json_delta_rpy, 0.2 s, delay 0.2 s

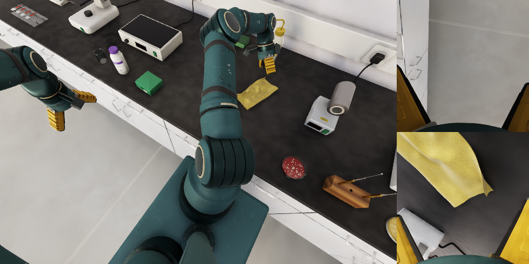R 116 -749 65, -48 25 -84, 46 -74 -48, 87. L 530 -85 203, 0 0 -100, 0 100 0, 87. Camera 45 -52 672, 24 -37 -90, -83 -55 0

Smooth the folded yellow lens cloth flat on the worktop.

{"right": {"position": {"x": 5.1, "y": 37.5, "z": 20.2}, "rotation": {"roll": -1.9, "pitch": -7.8, "yaw": 7.6}, "grip": 1.00}}
